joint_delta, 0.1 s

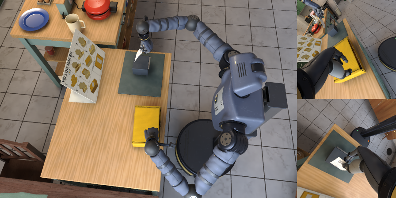R joints 91 51 -79 79 90 -106 -152, 588 -362 1086, 54 0 -84, -84 0 -54, 0, tips 16 43 124, 22 53 125, 9 52 124, -10 43 56, -22 42 51. L joints 37 47 -27 115 87 -88 -35, 441 184 999, 0 0 -100, -13 99 0, 13, tips 15 -27 125, 15 -66 125, 6 -43 75, -10 -40 66, -21 -39 59. Torso joints 731. Base. Camera 398 551 2304, 8 -42 -90, -99 -12 -3

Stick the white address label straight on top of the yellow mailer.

R498490504519501503581500t505530484i497485493m497489494r500500500l501499501 L500500500499500500499500t500500500i500500500m500500500r500500500l500500500 B500500500
